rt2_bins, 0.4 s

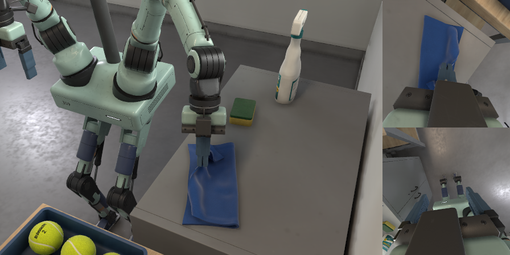R 296 23 1095, 0 0 -100, 0 -100 0, 94. L 289 546 980, 28 11 -95, 37 -93 0, 2. Camera 872 791 1581, -71 -33 -63, -43 91 0

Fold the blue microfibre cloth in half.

0 128 128 128 128 128 128 0 121 152 106 128 128 128 255
